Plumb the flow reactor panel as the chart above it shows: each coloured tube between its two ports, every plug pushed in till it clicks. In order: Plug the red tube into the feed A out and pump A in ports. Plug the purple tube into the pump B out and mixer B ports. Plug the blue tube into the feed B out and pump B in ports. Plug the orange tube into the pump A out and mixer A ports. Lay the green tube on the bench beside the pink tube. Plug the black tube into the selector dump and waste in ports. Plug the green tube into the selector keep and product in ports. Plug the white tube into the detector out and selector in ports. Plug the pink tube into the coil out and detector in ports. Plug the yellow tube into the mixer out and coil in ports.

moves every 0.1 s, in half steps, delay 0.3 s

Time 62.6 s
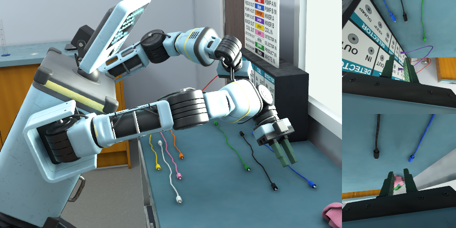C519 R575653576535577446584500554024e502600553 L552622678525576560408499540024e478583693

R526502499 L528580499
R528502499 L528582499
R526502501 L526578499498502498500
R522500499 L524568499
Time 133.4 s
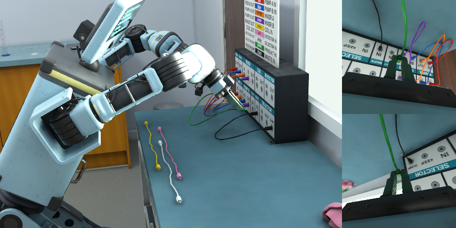C519 R552638661562577485522501597013e492586598 L536636717561577519471500596013e455588768

R526550541502472500500 L558564507e527530481
R518538529502480500500 L544552506500500498500
R509522517502488500500 L526532503
R504510508500494500500 L510516501
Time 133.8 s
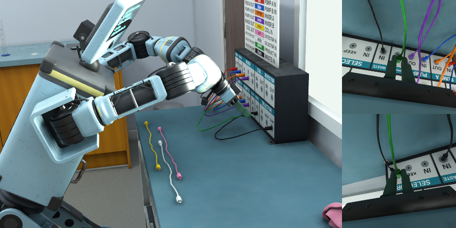C519 R559648673564576501497501600013e495594602 L549645720563577509486499599013e459595768

L502506498
hold
hold
hold
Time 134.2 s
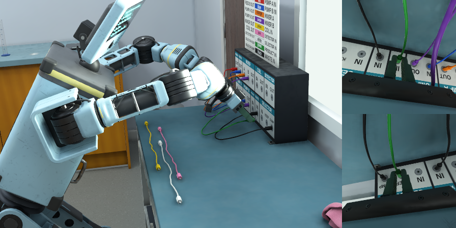C519 R562654677564577509486500599013e496599604 L556653721564576509486499599013e462600765

hold
hold
hold
R500500498
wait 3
R516512503 L516510505
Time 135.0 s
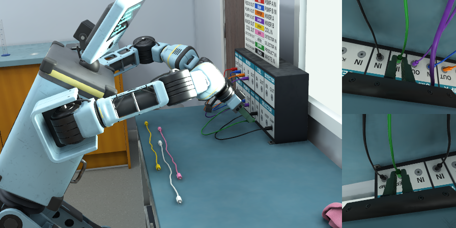C519 R562654677564577509486500599013e496599604 L556653721564576509486500599013e462600765

R532522506 L532522508500502500500
R538522506 L536522506
R536512504 L534512506
R528502503 L526502503
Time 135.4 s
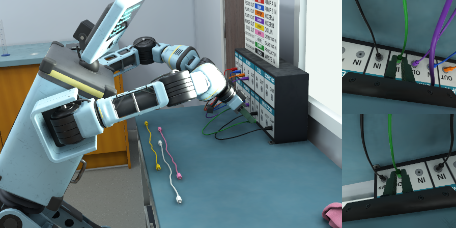C519 R564655677564577509486500599013e496600605 L558655722564576509486499599013e463600764

R518500503 L520500503
R516500503 L516500503
R518502501 L516498503
R520502503 L522498503
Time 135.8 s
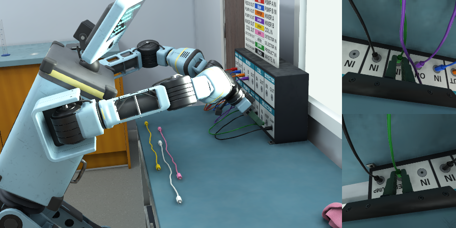C519 R571657678564577509486500599013e496605609 L565657723564576509487499599013e466603761

R524502503 L526498503
hold
R514502501
hold
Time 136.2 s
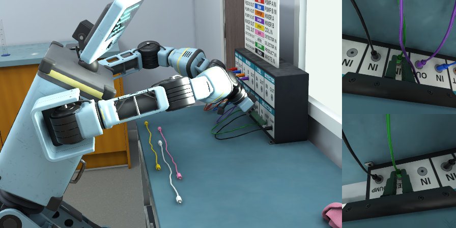C519 R574657679563577508486500599013e495607612 L567657723563577509487499599013e468604758

hold
R506502500 L506498500
R498502500 L498500500
L496498500
R498502498
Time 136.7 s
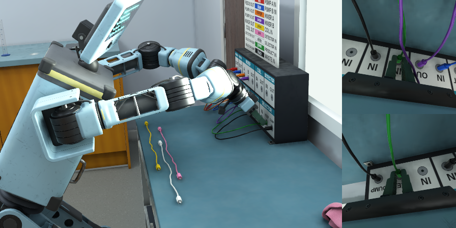C519 R574657679563577508486500599013e495607613 L567657723563577509487499599013e468604758

hold
hold
R498502500500502502514 L498498500500500500514
R498502500500502502511 L496498500500500500511
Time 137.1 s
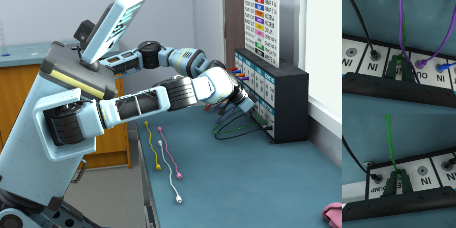C519 R574657679564576509486500599013e496606611 L567657723564576509487499599013e468604759

R498498500500500500500
hold
hold
hold
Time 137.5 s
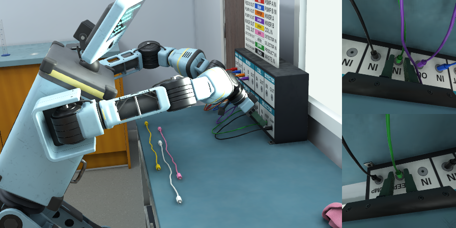C519 R574658679564577509487500599024e496606611 L566657723564576509487500599024e467604759

R492490500 L494492498
R482480495500502500500 L484478497500498500500
R467470476500508500500 L468460498500490500500
R454466456500518500500 L454446498500480502500
R445474435500528500500 L446440495500472500500e484450501
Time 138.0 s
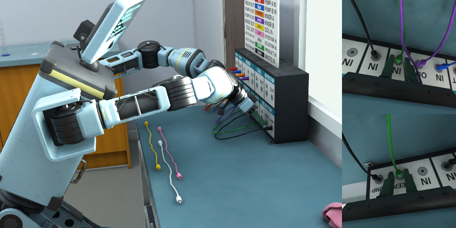C519 R573657678564577509487500599024e496606611 L566656723564576509487500599024e467604760

R440486421500536500500 L444444493500466500500
R439494413500538500500 L441458487500462502500
R439500413500538500500e493466452 L435476479500462502500
R437504413500538502500 L429494470500462500500
